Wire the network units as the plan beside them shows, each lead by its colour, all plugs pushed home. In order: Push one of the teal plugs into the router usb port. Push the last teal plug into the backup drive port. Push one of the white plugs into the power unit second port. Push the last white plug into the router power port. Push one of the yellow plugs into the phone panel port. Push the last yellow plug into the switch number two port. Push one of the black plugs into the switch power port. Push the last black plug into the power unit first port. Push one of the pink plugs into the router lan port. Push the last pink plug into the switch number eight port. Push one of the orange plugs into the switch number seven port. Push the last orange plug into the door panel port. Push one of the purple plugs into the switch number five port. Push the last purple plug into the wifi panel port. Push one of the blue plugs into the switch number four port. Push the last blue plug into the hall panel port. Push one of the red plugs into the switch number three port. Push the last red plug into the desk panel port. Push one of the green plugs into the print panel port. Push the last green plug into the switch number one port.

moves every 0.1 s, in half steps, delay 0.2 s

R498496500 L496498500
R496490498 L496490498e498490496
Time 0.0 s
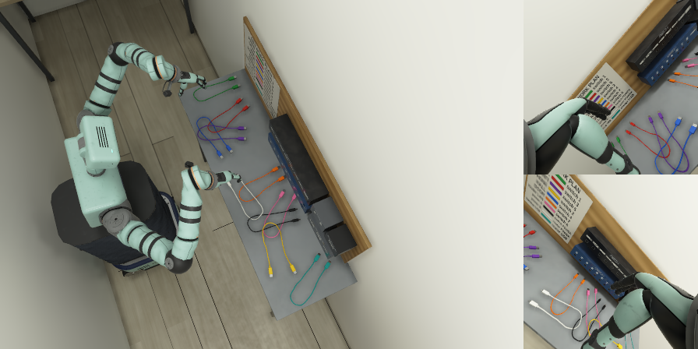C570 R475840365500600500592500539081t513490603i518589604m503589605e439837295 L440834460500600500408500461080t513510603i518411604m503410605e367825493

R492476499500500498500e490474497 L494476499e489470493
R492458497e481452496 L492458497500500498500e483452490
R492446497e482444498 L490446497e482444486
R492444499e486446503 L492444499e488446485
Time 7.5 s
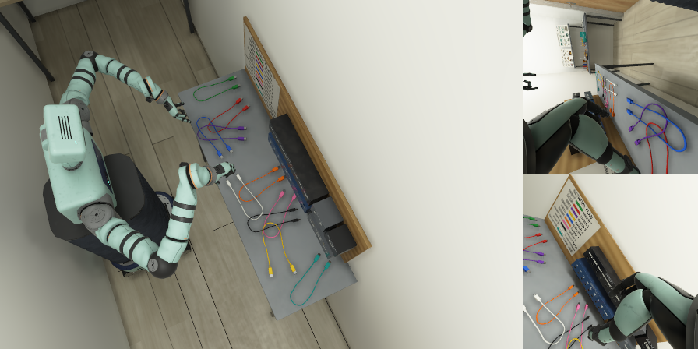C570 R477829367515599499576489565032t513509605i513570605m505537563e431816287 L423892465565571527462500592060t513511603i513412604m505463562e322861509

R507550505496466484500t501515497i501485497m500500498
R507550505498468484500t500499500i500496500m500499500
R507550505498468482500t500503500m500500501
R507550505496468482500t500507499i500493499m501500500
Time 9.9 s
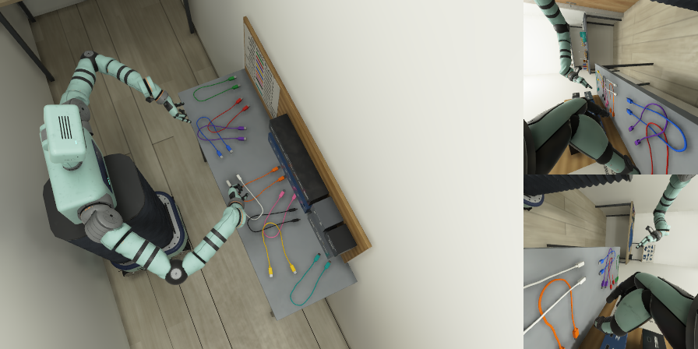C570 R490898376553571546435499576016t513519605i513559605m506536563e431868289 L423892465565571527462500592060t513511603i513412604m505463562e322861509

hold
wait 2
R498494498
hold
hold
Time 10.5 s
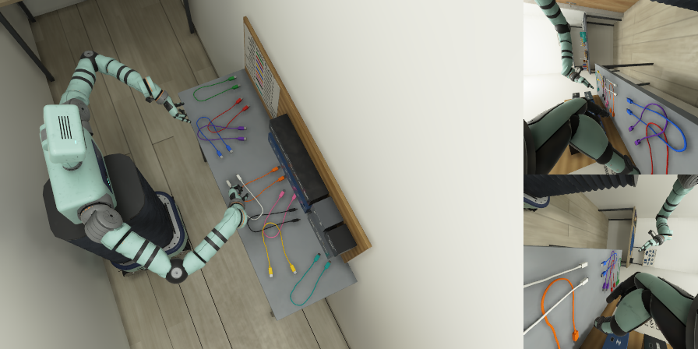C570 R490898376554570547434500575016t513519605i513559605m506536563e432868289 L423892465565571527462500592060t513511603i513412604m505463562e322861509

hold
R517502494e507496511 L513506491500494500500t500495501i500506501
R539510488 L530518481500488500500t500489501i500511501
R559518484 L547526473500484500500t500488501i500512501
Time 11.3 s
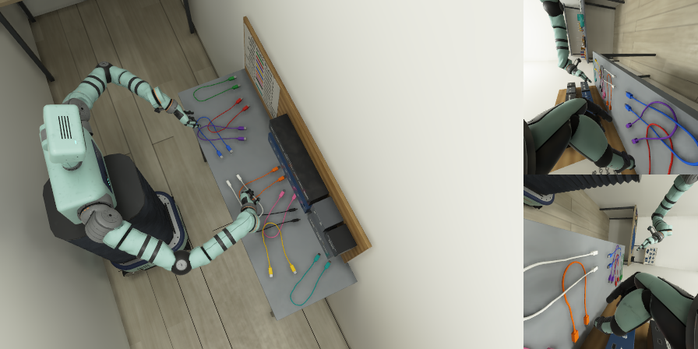C570 R506904372553571546434500575016t512519605i513559605m506536563e436869300 L439901458559571538446500584034t513493604i513429605m505463562e338877501

L530518477500486498500t499500500i500502500
L515508488t500490499i500510499m500500499
Lt500501500i500503500m499500500
Lt500497500i499504500
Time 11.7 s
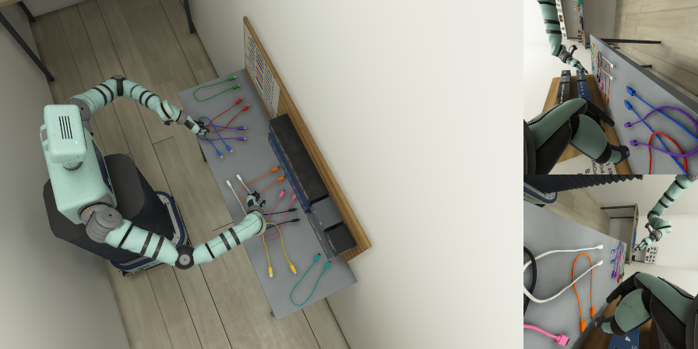C570 R508904371554571546435500576016t512519605i513559605m506536563e437869302 L445905454556571543439500579024t512486605i513436605m505463562e347885494

Lt500496499i500505499
Lt501481496i502518495m500500498
Lt500499500i500501500m501500500
Lt500502501i499495501
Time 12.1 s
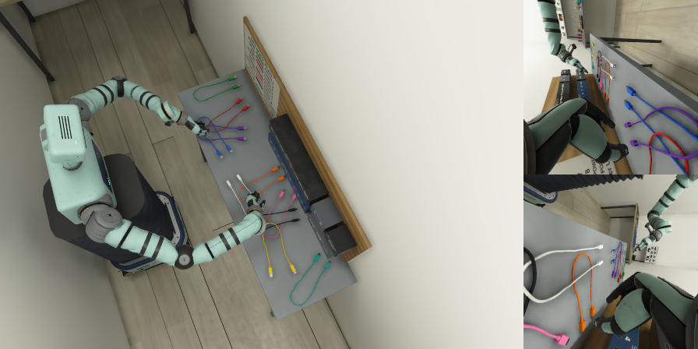C570 R508904371554571546435501576016t512519605i513559605m506536563e437869302 L445905454556571543439500579011t513479604i513446604m505463562e347885494

R496496500 L498498502
Lm500500501
hold
hold
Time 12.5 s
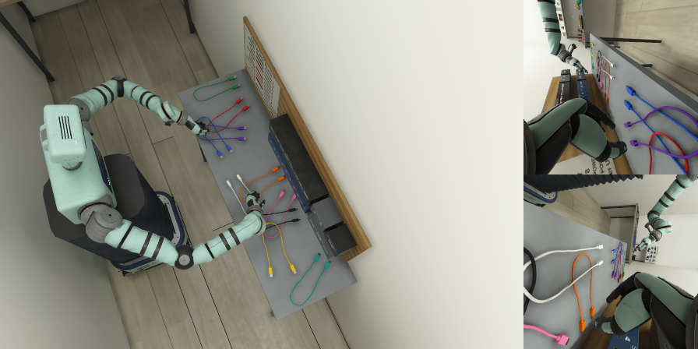C570 R508904371554571546435501576016t512519605i513559605m506536563e437869302 L445905454556571543439500579015t513480604i513441605m506463562e346885494

B500498500
B502493500
L498496498 B504486501
R502498496502500500500 B506479501
B508471501
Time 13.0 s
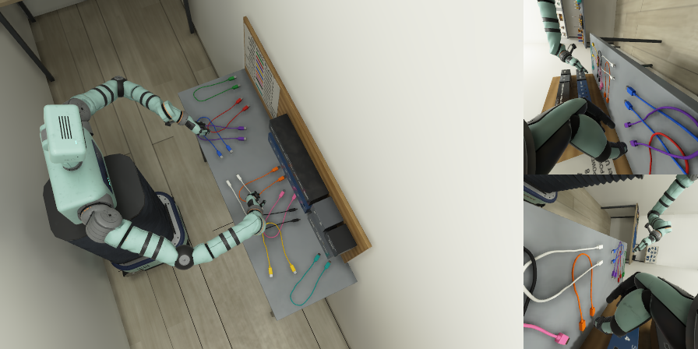C570 R509904370554571546435501576016t512519605i513559605m506536563e439869300 L445905453556571542439501579016t513481605i513441605m505463563e348885491

B510464501
R499500494 B512458502
B514452502
B515447502
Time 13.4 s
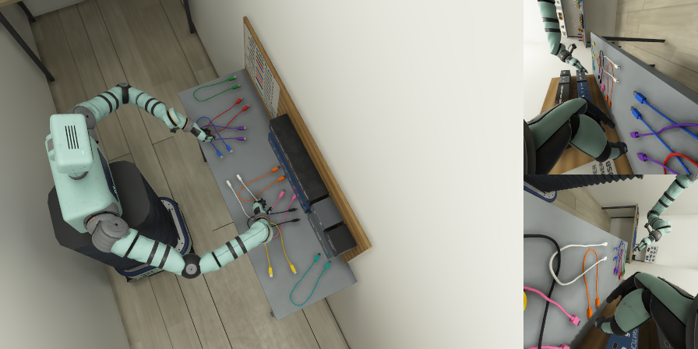C570 R519904358554570546434500575016t512519605i513559605m506536563e449869288 L456905440556571543439501579016t513481605i513441605m505463563e358885479

B516443502
B517439503
B518436503
B519433502
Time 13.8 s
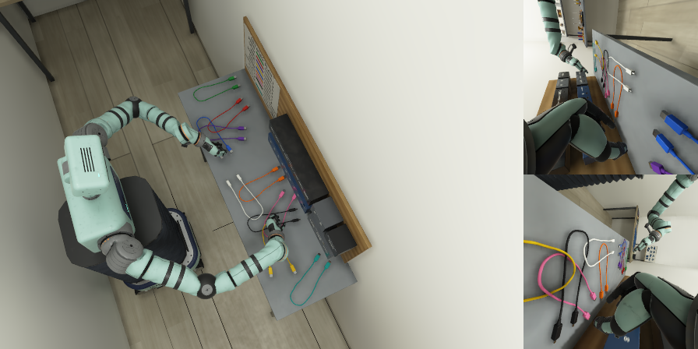C570 R533904341554570547434500575016t512519605i513559605m506536563e466869268 L469905423556571543438501579016t513481605i513441605m505463563e373885459

B519432502
B519432503
B519433503
B519434503
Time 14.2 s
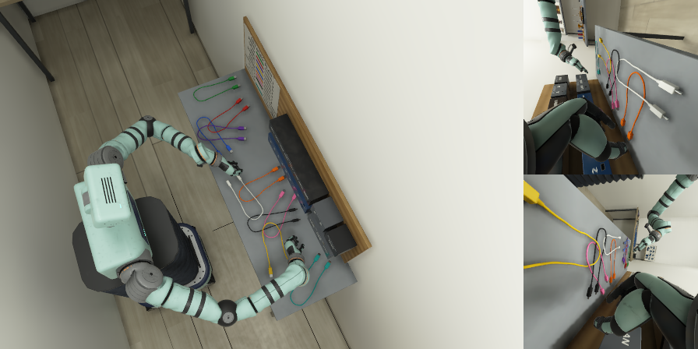C570 R553904319553570547433500575016t512519605i513559605m506536563e486869245 L488905400555571544438500578016t513481605i513441605m505463563e392885435

B518437503
B517439502
B516443502
B515447502
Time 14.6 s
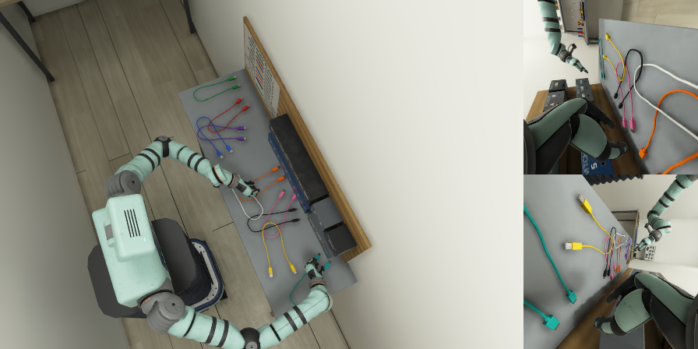C570 R572904297553570548433500574016t512519605i513559605m506536563e505869223 L507905378555571544437500578016t513481605i513441605m505463563e409885413

B514453502
B512459502
B510465501
B508471501
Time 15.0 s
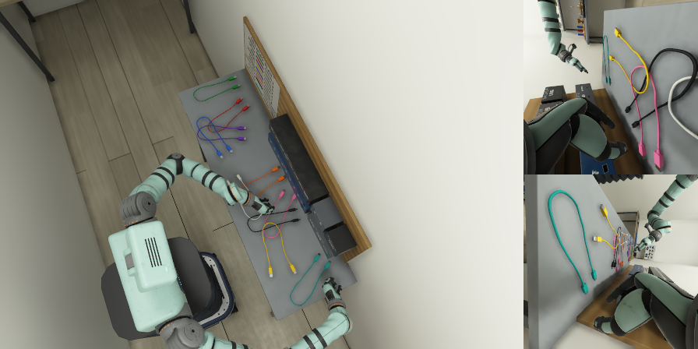C570 R587904280552570548432500574016t512519605i513559605m506536563e520869207 L521905361555571545436500577016t513481605i513441605m505463563e423885396

B506479501
L496496500500500500500 B504487501
B502494500
hold
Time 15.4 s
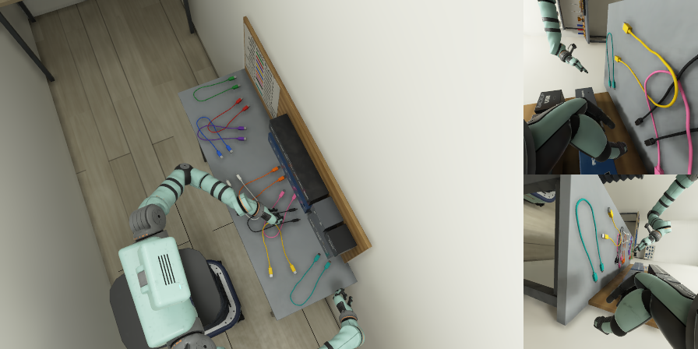C570 R595904272552570548432500573016t512519605i513559605m506536563e527869200 L529905352554571545436500577016t513481605i513441605m505463563e429885388

hold
hold
hold
L500498498
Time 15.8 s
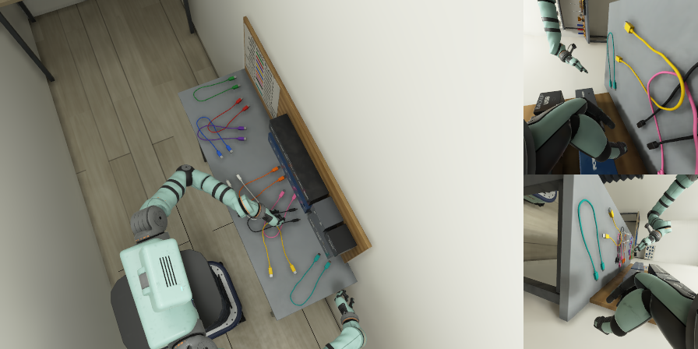C570 R595904272552570548432500573016t512519605i513559605m506536563e527869200 L529905352555571545436500577016t513481605i513441605m505463563e430885388

hold
hold
hold
L514502480500496500500
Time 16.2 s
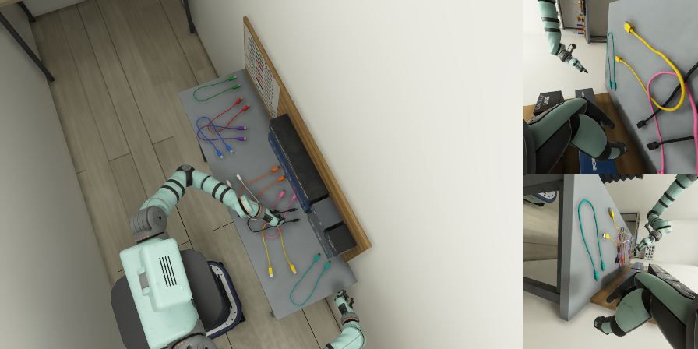C570 R595904272552570548432500573016t512519605i513559605m506536563e527869200 L529905352554571545436500577016t513481605i513441605m505463563e430885388

L536508456500494500500
L552516436500490500500
L561518425500488500500
L564520419500488500500
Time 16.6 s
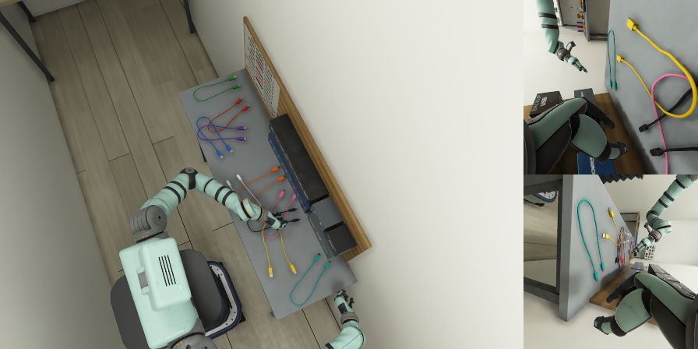C570 R595904272552570548432500573016t512519605i513559605m506536563e527869200 L535907346553571547434500575016t513481605i513441605m505463563e439889380

L564522417500486498500
L564522417500486498500
L566520419500488498500
L564520419500488498500
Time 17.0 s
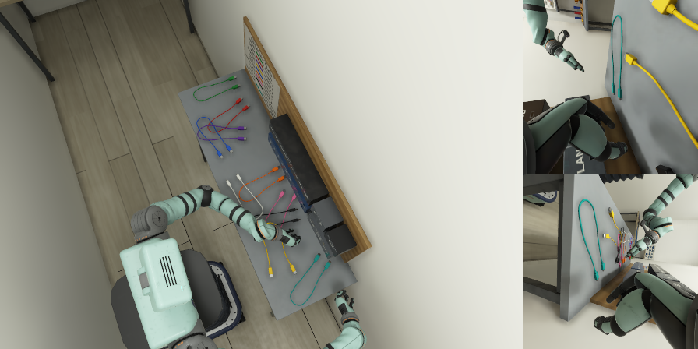C570 R595904272552570548432500573016t512519605i513559605m506536563e527869200 L549912329547571552426500567016t513481605i513441605m505463563e455894361

L560520421500488500500
L549516433500490500500
L535510450500494498500
L517504474500496498500
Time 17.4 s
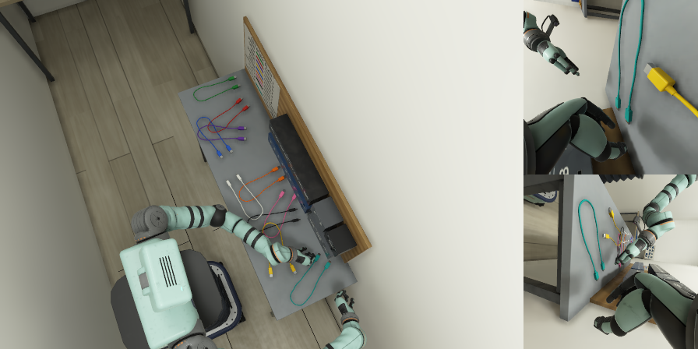C570 R595904272552570548432500573016t512519605i513559605m506536563e527869200 L564917312542571556420499560016t513481605i513441605m505463563e467890341

hold
hold
hold
hold
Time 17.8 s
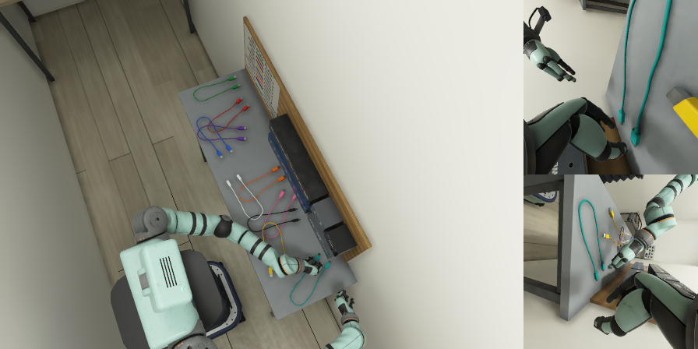C570 R595904272552570548432500573016t512519605i513559605m506536563e527869200 L567919307541571557418500558016t513481605i513441605m505463563e469888337

hold
L501508508
L501522514
L502526516
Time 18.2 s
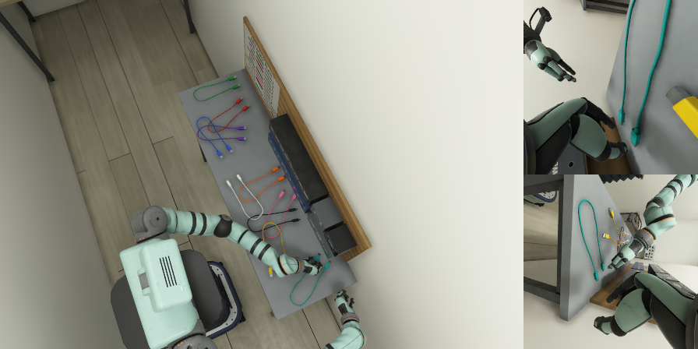C570 R595904272552570548432500573016t512519605i513559605m506536563e527869200 L568920307541571557419500558016t513481605i513441605m505463563e469888337

L503524514500502500500t500497500i500503500
L501522510t500494500i500505500
L499518508
L498510504t500495500i500505500
